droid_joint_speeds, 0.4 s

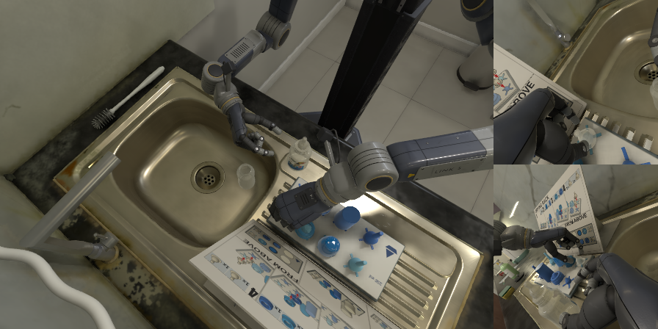R joints 27 18 -33 81 85 -71 2, 470 8 232, -36 90 -26, 93 38 0, 32, tips 15 14 125, 15 79 126, 7 43 74, -10 40 66, -22 39 59. L joints 47 77 -98 87 64 -41 19, 584 143 208, 8 -5 -100, -86 50 -10, 17, tips 15 -25 124, 15 -69 125, 6 -45 70, -10 -41 61, -22 -40 57. Torso joints 629. Base. Camera 748 197 835, -28 -30 -91, -66 75 -4

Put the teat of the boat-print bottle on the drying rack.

[0.00, 0.00, 0.00, 0.00, 0.00, 0.00, 0.00, 0.63, 0.000, -0.009, 0.001, 0.001, 0.010, 0.001, -0.001, 0.001, 0.013, 0.000, -0.002, 0.005, 0.000, 0.000, 0.000, 0.00, 0.00, 0.00, 0.00, 0.00, 0.00, 0.00, 0.83, 0.000, 0.000, 0.000, 0.000, 0.000, 0.000, 0.000, 0.001, 0.005, 0.000, 0.003, 0.011, 0.002, 0.002, 0.007, 0.000, 0.000, 0.000, 0.000]
